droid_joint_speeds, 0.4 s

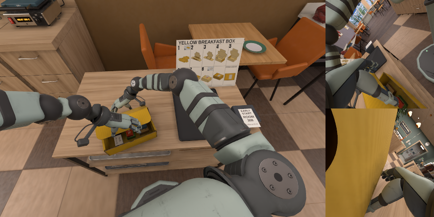R joints 94 3 25 51 -23 -39 -73, 586 -3 804, 1 10 -99, 7 99 10, 81, tips 13 -10 103, 18 89 104, 3 89 105, -11 90 102. L joints 140 7 24 116 -19 -27 -80, 377 4 951, -1 0 -100, 24 97 0, 81, tips 12 11 103, 18 -89 104, 3 -90 105, -11 -90 102. Torso joints 708. Base. Head -25 55. Camera 121 -30 1430, 52 -24 -82, -42 -91 0

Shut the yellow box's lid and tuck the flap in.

[0.00, 0.00, 0.00, 0.00, 0.00, 0.00, 0.00, 0.00, 0.000, 0.000, 0.000, 0.000, 0.000, 0.000, 0.000, 0.000, 0.000, 0.000, 0.000, 0.000, -0.13, -0.04, -0.03, -0.14, -0.02, -0.03, -0.06, 0.00, 0.000, 0.000, 0.000, 0.000, 0.000, 0.000, 0.000, 0.000, 0.000, 0.000, 0.000, 0.000, 0.000, 0.000, 0.000, 0.000, 0.00, 0.00]
